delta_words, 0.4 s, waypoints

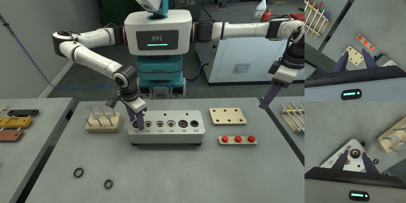R -107 532 399, 0 100 0, -64 0 76, 59. L 425 437 408, 0 100 0, -69 0 -72, 55. Base. Camera 664, -5 71 71, 100 7 0

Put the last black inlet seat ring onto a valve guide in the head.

R left 40 up 17 near 25 tipnear 1 ccw 4 tipleft 1 L right 0 tipaway 0 B500500500
